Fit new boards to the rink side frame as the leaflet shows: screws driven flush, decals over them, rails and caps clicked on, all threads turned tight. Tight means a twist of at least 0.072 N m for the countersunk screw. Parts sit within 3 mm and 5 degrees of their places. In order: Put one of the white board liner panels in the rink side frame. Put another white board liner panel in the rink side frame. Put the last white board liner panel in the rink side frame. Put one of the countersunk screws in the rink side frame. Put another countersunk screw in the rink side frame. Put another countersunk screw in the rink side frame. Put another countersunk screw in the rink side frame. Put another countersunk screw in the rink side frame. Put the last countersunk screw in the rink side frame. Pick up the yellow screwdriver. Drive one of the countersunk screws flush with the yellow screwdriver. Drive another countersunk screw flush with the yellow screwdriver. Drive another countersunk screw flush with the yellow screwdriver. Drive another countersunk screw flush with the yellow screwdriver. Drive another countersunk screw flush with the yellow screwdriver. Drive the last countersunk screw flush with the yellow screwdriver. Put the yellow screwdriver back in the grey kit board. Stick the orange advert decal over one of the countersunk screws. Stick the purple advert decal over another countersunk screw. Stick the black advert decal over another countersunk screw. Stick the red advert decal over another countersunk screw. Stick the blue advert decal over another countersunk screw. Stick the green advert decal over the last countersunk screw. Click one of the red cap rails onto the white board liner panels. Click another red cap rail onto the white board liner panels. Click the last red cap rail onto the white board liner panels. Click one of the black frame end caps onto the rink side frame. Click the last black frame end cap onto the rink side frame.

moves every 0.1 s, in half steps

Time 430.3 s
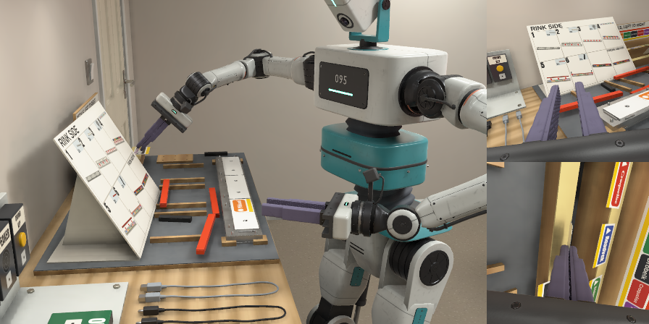C516 R415611663430571494429430494000e511555723 L507602511406500533533500594024e636567479

hold
hold
R525496503500498493500
R552492506501498486500
R577486509503500480500
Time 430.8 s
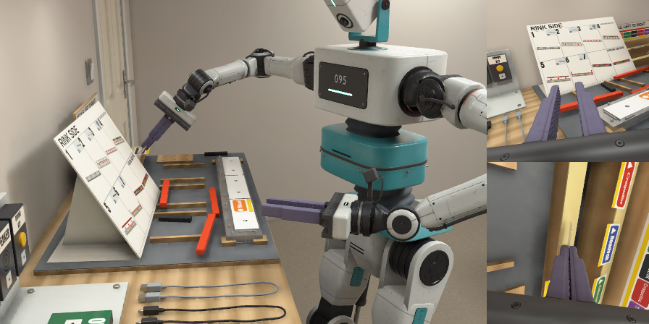C516 R420611663434575494425434493000e513554725 L507602511406500533533500594024e636567479

R596484511502500474500
R605484512502500470500
R608486512504500468500
R609494513504500468500e531506512 Le502500501
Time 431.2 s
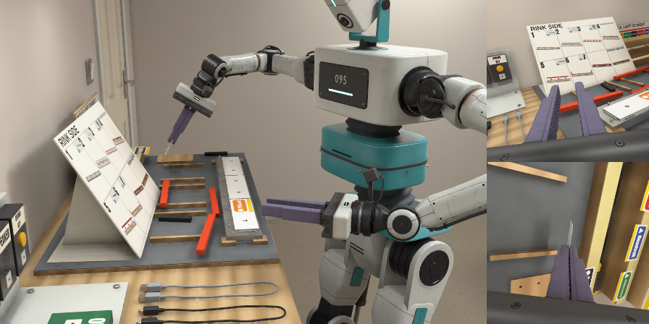C516 R439608666448585495415448493000e521553729 L507602511406500533533500594024e636567479

R611504514502500470500
R611512511502500470500
R611520514504500468500
R605520512502500470500
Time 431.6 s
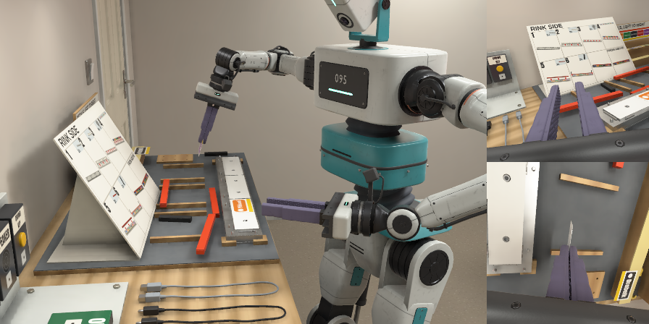C516 R466609669470595497405470491000e529554732 L507602511406500533533500594024e636567479

R596520511503500472500
R573516509502500477500
R548510505502500484500e512504504
R525504503e504506501
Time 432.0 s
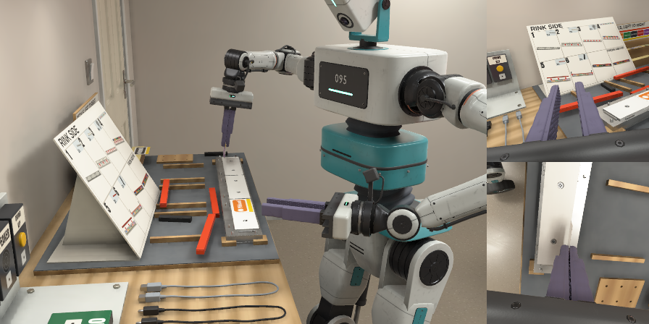C516 R482613671486599499401486491000e534554733 L507602511406500533533500594024e636567479

hold
hold
R500502500500500497500
hold
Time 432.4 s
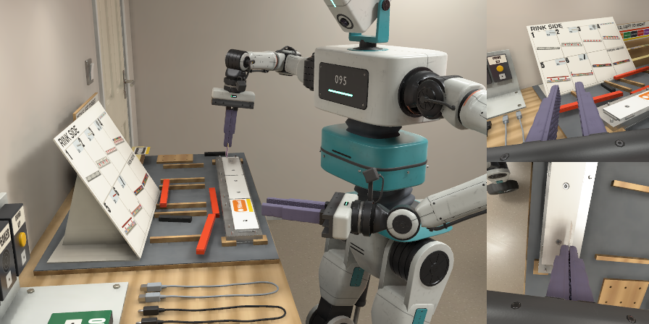C516 R483613671487599499401487491000e534554733 L507602511406500533533500594024e636567479

R500500500
R500502500
R500514500
R504526501
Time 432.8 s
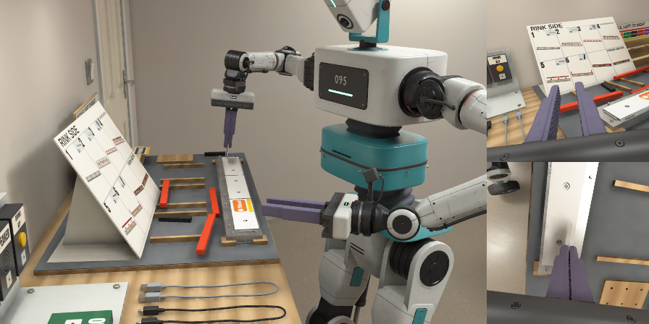C516 R483614671488599499401488491000e534554733 L507602511406500533533500594024e636567479

R518528503501500498500
R529526504501500496500
R523526502500500493500
R512522501500500493500
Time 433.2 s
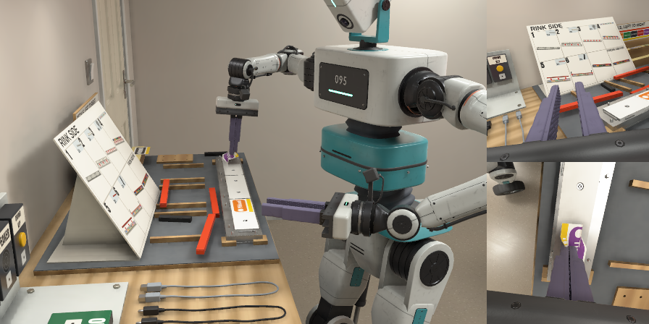C516 R488620672491600499401491491000e537553734 L507602511406500533533500594024e636567479

R503520500
R501516498
R500514500
R500512500
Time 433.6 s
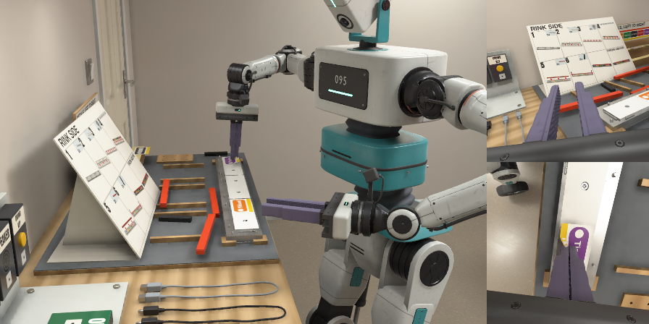C516 R488623672493600499401493491000e536553734 L507602511406500533533500594024e636567479

hold
hold
R500500500
hold
R500500500500500497500
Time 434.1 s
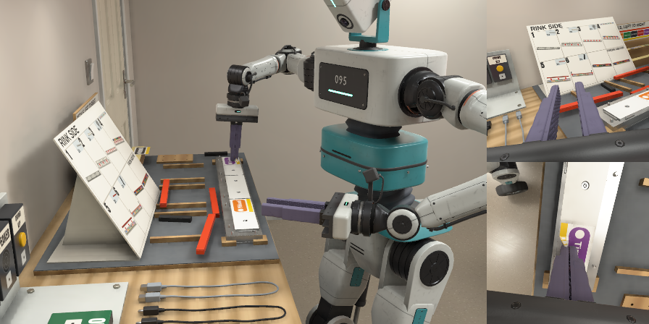C516 R488625672492600499401492491000e536553734 L507602511406500533533500594024e636567479

R500500500501500491500
R500502500502500487500
R497508500500500490500
R497514500
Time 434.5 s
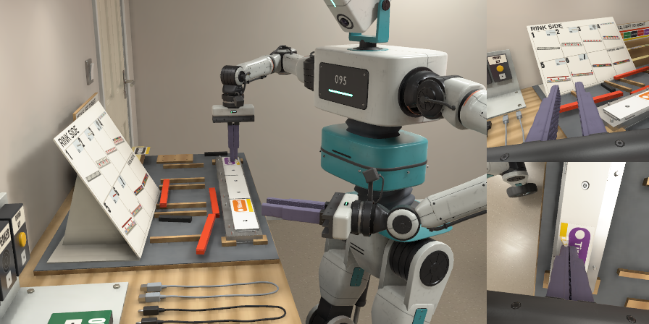C516 R488625672500600500400500491000e532553733 L507602511406500533533500594024e636567479

R500520500
R500524500
R500526500
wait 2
R500512500
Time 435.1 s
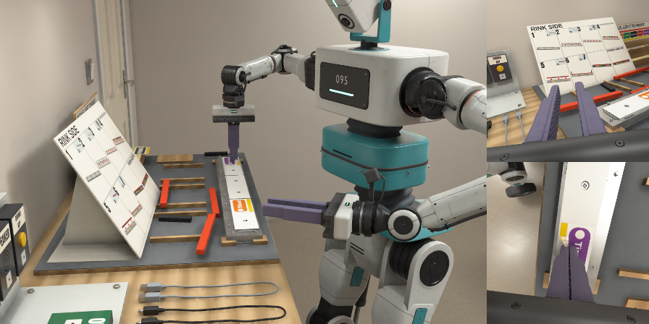C516 R488625672499600500400499491000e532553733 L507602511406499533533500594024e636567479

R500498500
R500496500
hold
hold
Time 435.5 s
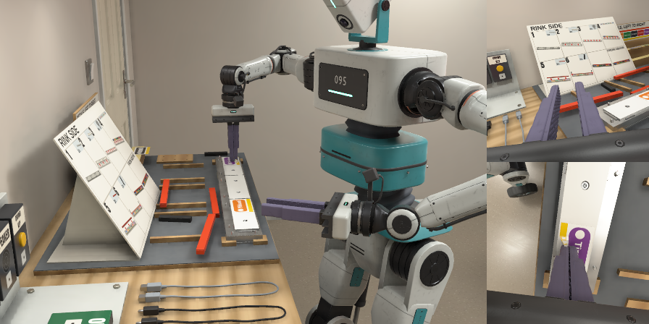C516 R488625672500600500400500491000e532553733 L507602511406500533533500594024e636567479

hold
R500496500500500500538
hold
hold
hold
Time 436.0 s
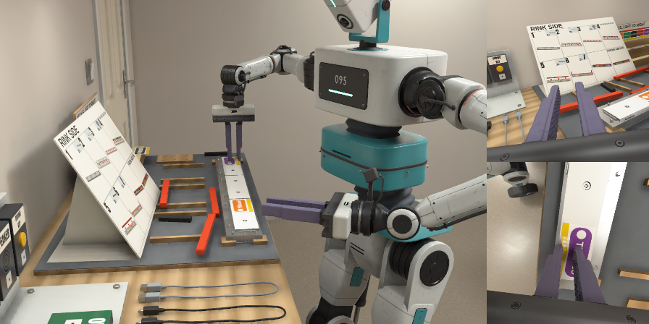C516 R488624672500600500400500491027e532553733 L507602511406500533533500594024e636567479

hold
hold
R500500500
R498496499
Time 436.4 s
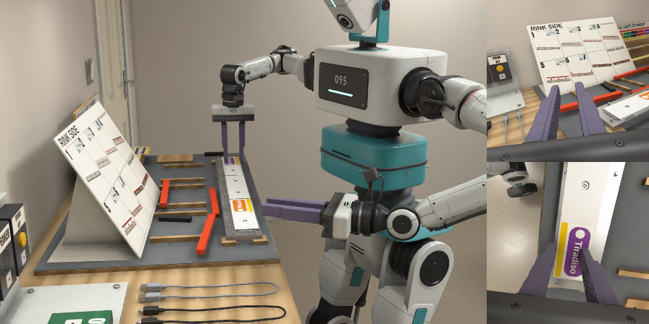C516 R488624672500600500400500491038e532553733 L507602511406500533533500594024e636567479

R496492499500500500473
R490494500
R488502499
R493518500
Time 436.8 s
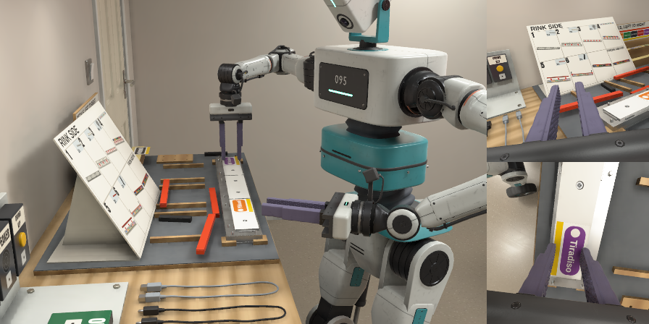C516 R486623671500600500400500491038e530553732 L507602511406500533533500594024e636567479

R498526499
R502506487
R504496474
R503494462
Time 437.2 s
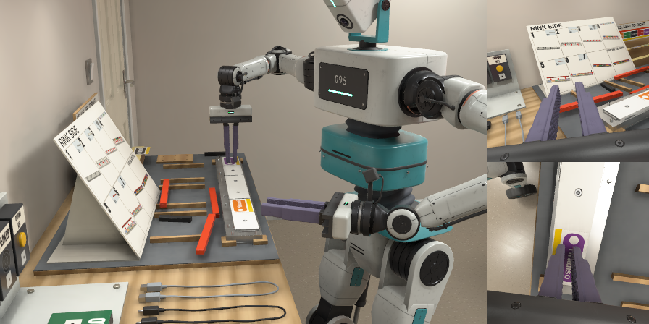C516 R486625669500600500400500491011e528553731 L507602511406500533533500594024e636567479

R503496465
R503510480
R500520497
R499506514
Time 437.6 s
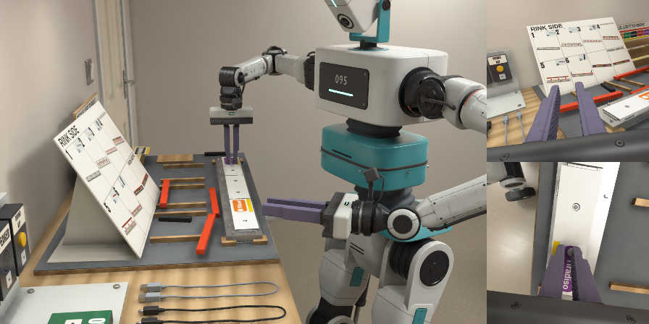C516 R487625664500600500400499491011e523553730 L507602511406499533533500594024e636567479

R497494535
R492492569e562504520 Le502500501
R493496584
R496510556
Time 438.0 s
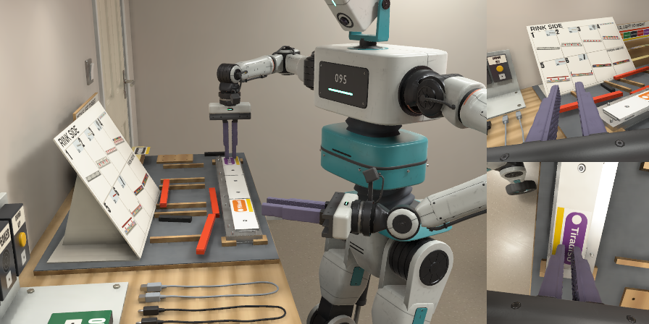C516 R485624678500600500400500491011e535554733 L507602511406500533533500594024e636567479

R500520520
R499516502
hold
hold
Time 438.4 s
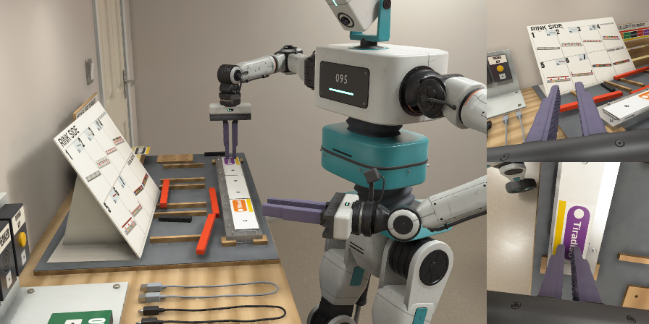C516 R485625679500600500400500491011e537553734 L507602511406499533533500594024e636567479

R493492502500500500503
R485472504499500504500
R459470509499500514500
R432482515499502524500
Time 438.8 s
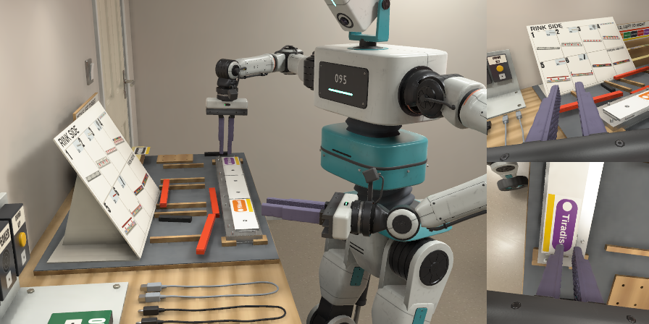C516 R479621681493600500401493491014e537553734 L507602511406500533533500594024e636567479

R410494518498500530500
R400498521496500532500e503506502
R399496523497500535500e505508504
R400494521497500535500e504506501 Le500498500
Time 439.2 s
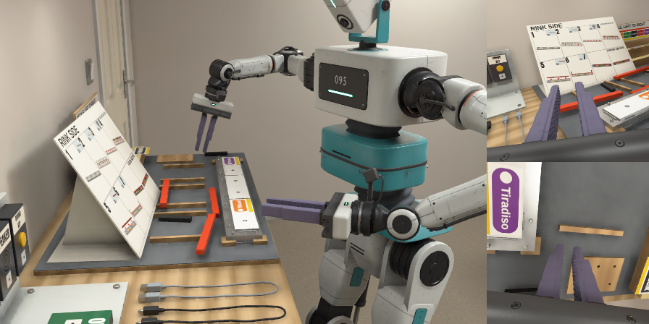C516 R458620685469595497405469491014e537554734 L507602511406500533533500594024e636567479

R402494522497500535500e498502499
R400494521498500536500e495502496
R402496522498500536500e494504498
R401492520496500536500e492504497
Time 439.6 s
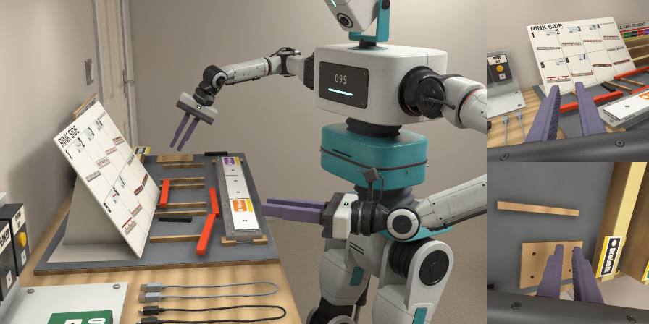C516 R436619690447584495416446492014e536555734 L507602511406500533533500594024e636567479

R410494518496500532500
R421492517497500528500
R443496513499500522500
R462496507498500516500
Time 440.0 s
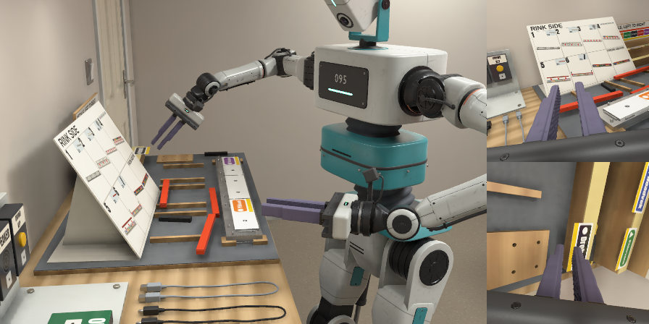C516 R421618693432573494427432493014e532555733 L507602511406500533533500594024e636567479

R482498504
hold
hold
R490510497
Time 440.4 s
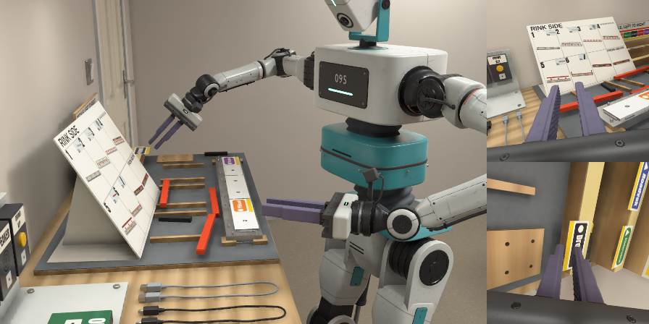C516 R420617694431572494429430494014e532555733 L507602511406500533533500594024e636567479

R480520497
R478522496
R482518497
R487502498
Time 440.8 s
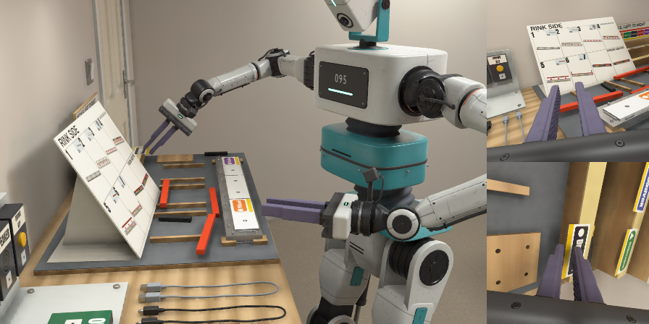C516 R415622693431572493428430494014e527555731 L507602511406500533533500594024e636567479

R490488500
R487486498
R481492499
R484504498
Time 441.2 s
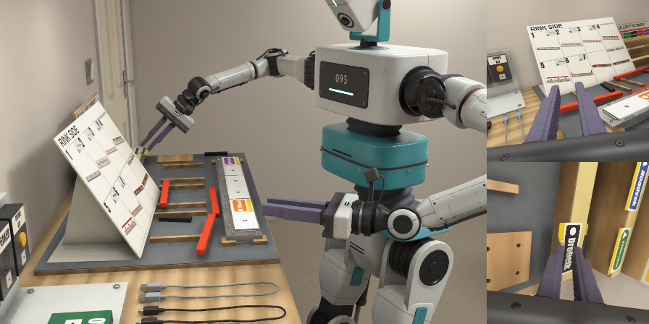C516 R413619693431572493429430494014e525555730 L507602511406500533533500594024e636567479

R496514499
R504508501
R504500501502500501500
R500500500
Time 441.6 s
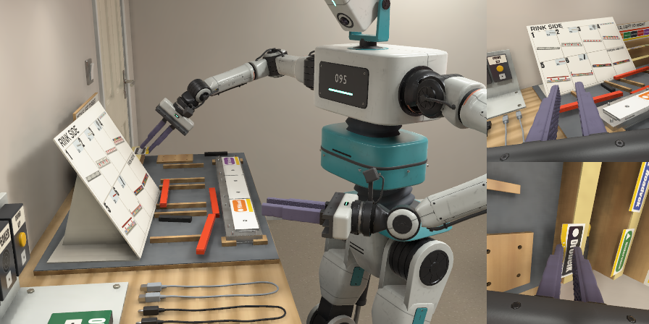C516 R413621693430572494429430493014e525555730 L507602511406500533533500594024e636567479

R500500500500500500486
R500500500
hold
hold
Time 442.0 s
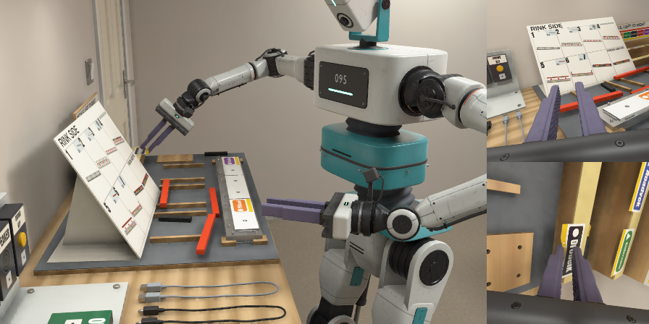C516 R413621693430572494429430493013e525555730 L507602511406500533533500594024e636567479

hold
hold
hold
hold
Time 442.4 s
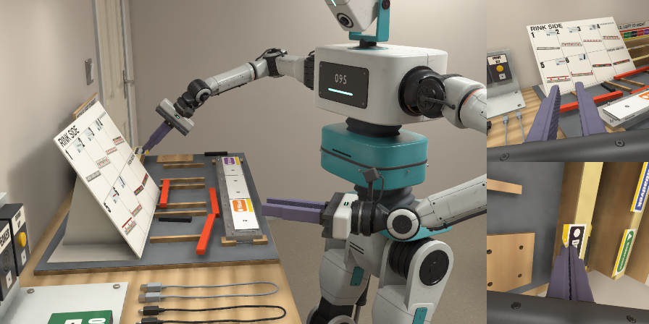C516 R413621693431572494428431493000e525555730 L507602511406500533533500594024e636567479

R497488500
R497480500
R496472499
R496464499
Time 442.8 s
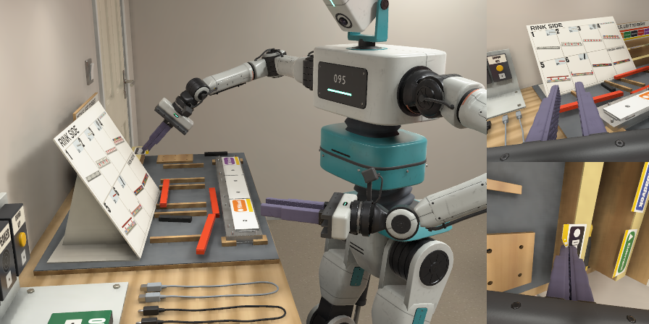C516 R413621693433574494426433493000e525555730 L506602511406500533533500594024e636567479

R493460500
R493456500
R493452500
R493448500
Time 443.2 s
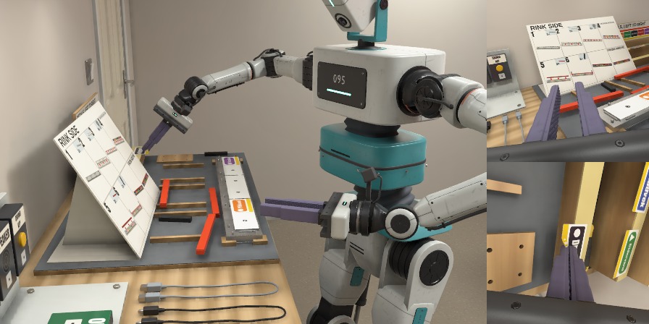C516 R413621693435576494425434493000e524555730 L506602511406500533533500594024e636567479

R493444500
R493440500
R491436499
R507478500
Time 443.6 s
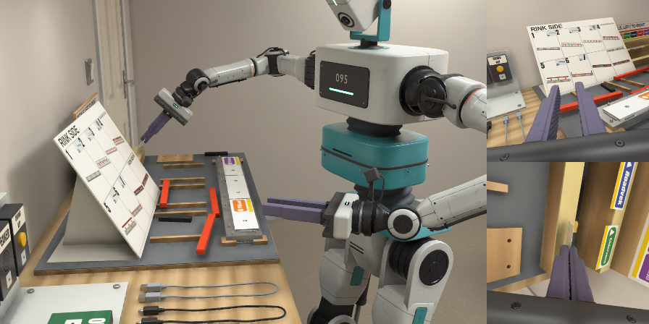C516 R413612692431572494428431493000e525554730 L507602511406499533533500594024e636567479

R496496502
R498496503
R502492501
hold
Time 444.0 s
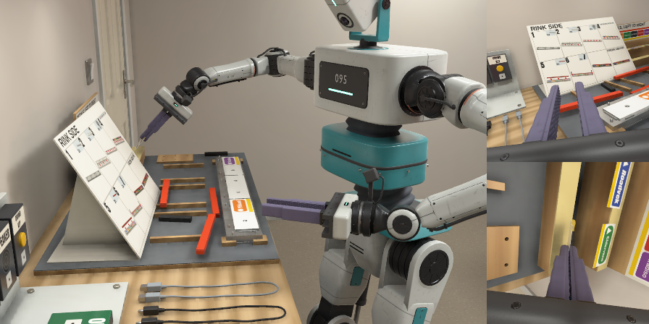C516 R412612693430572494429430493000e526554731 L507602511406500533533500594024e636567479

hold
hold
R520498480501500496500
R543494457501500491500
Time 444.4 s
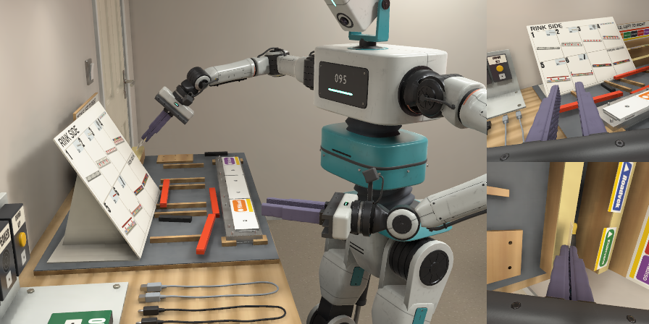C516 R415611690432573494427432493000e526554731 L507602511406500533533500594024e636567479

R561490440502500487500
R570488432502500484500e497504498
R575490428500500483500e489504495
R576488427500500483500e481500491
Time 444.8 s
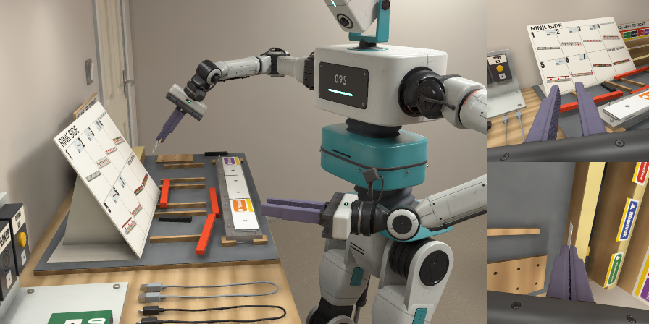C516 R430609675440580495420440493000e526555731 L507602511406500533533500594024e636567479

R577488425501500481500e473498490
R577490425501500481500
R577494425501500481500
R577498425501500481500
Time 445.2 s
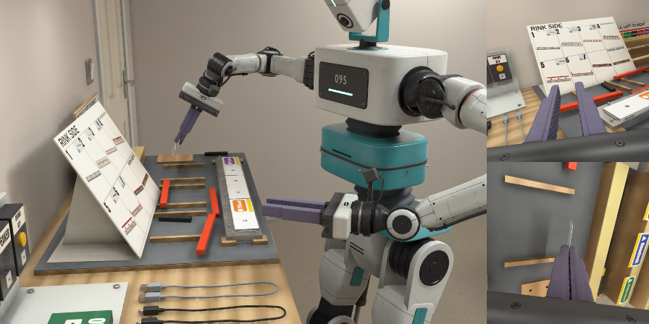C516 R445607661450586496414450492000e519554728 L507602511406500533533500594024e636567479

R577502425501500481500
R577508425501500481500
R577512425500500483500
R579514426500500483500e438484450
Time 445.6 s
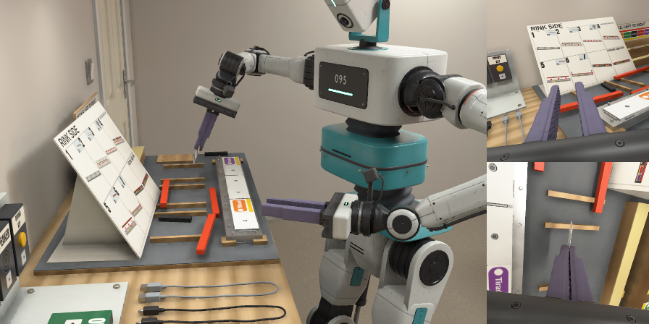C516 R464609643462593497408462492000e506552720 L507602511406500533533500594024e636567479

R579514426501500481500
R576514427501500481500
R575516428500498483500
R571514433502498484500
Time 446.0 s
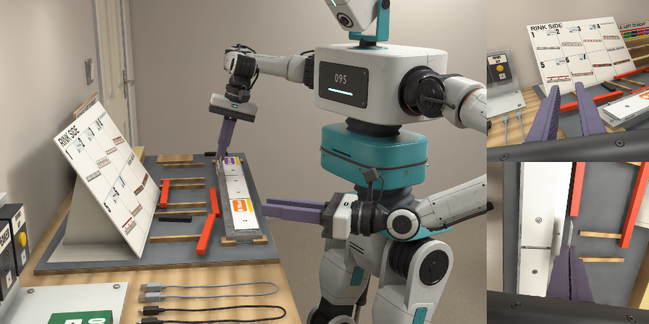C516 R481612628474597498404474492000e491549706 L507602511406500533533500594024e636567479

R556510447501500488500
R537506463499500492500e475490457
R519504481499500494500
hold
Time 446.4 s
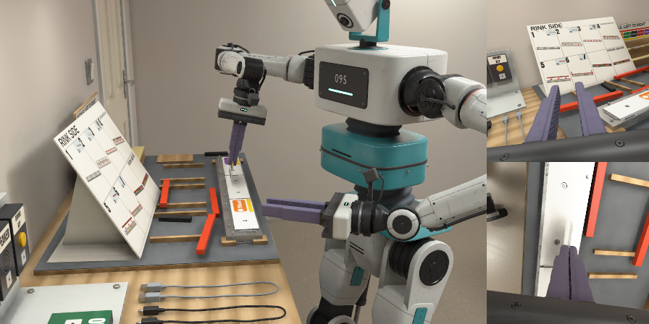C516 R488613621479598499402479492000e484548695 L507602511406500533533500594024e636567479

R500500500
R500500500498500499500
hold
R500502500
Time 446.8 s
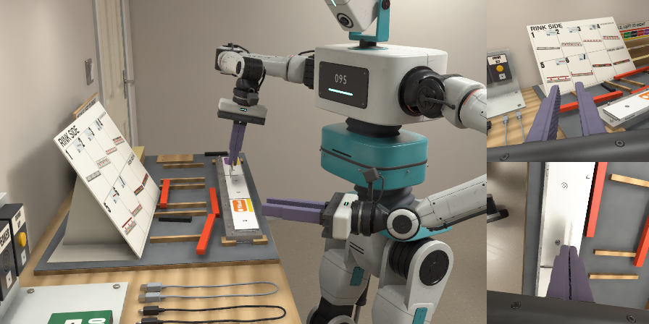C516 R488613621480598498402480492000e485548696 L507602511406500533533500594024e636567479

R502512501
R506526502
R518530503499498494500
R526526502501498488500
